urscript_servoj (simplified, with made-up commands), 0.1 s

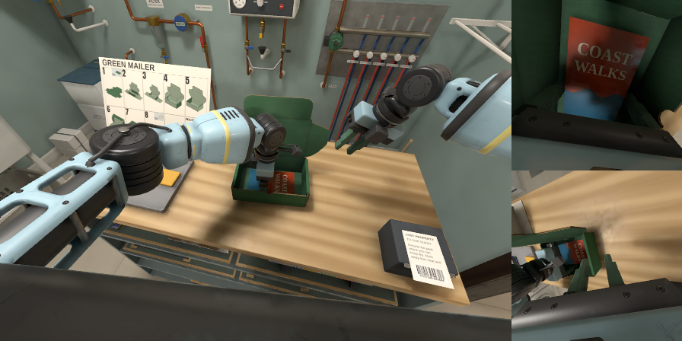R joints 98 43 -84 88 95 -71 46, 562 -189 1036, 16 37 -92, -2 -93 -38, 29. L joints 91 3 -98 56 84 -76 -37, 548 19 876, 0 0 -100, -100 3 0, 105. Torso joints 493. Base. Head 6 49. Camera 123 8 1415, 66 7 -75, 10 -100 0
right: servoj([1.7148, 0.7519, -1.4619, 1.5278, 1.6646, -1.2338, 0.8005])
right: rq_move(189)
left: servoj([1.5923, 0.0609, -1.7136, 0.9832, 1.4741, -1.3279, -0.6465])
left: rq_move(10)
set_torso([0.493])
set_base([0.000, 0.000, 0.0000])
set_head([0.0989, 0.8487])

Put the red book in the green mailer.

right: servoj([1.7153, 0.7527, -1.4617, 1.5298, 1.6642, -1.2339, 0.8018])
left: servoj([1.6308, 0.0872, -1.6911, 1.0447, 1.4833, -1.3700, -0.6195])
left: rq_move(0)
set_base([0.000, 0.000, 0.0001])
